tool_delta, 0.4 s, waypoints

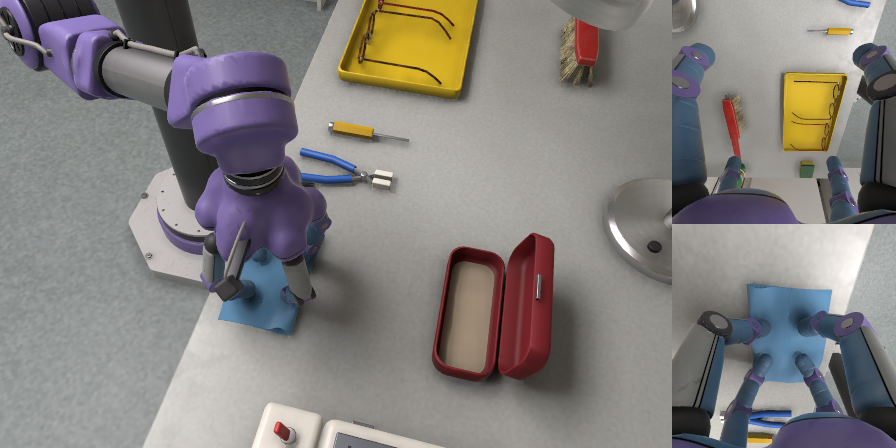R -79 603 368, 1 100 0, -57 1 82, 51, tips 0 -35 179, 36 0 179, 0 35 179, -35 0 179. L 192 324 685, 0 100 0, -85 0 -53, 195, tips 0 110 179, 110 0 179, 0 -110 179, -110 0 179. Camera 622, 0 81 59, 100 0 0

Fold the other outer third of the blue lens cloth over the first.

R516518502500501502501t500499500i500500500m500500500r496501501 L500500500
